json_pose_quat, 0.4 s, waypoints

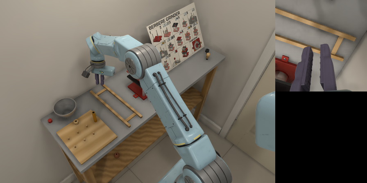R 685 -42 954, -14 22 -97, 84 54 0, 13. Base. Camera 19 331 1705, 49 -46 -74, -69 -73 0
{"arm": {"position": [0.685, -0.042, 0.954], "rotation": [0.114, -0.477, -0.869, -0.062], "gripper": 0.013}, "base": [0.000, 0.000, 0.000]}

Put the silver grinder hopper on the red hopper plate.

{"arm": {"position": [0.702, 0.099, 0.901], "rotation": [0.182, -0.489, -0.846, -0.106]}}
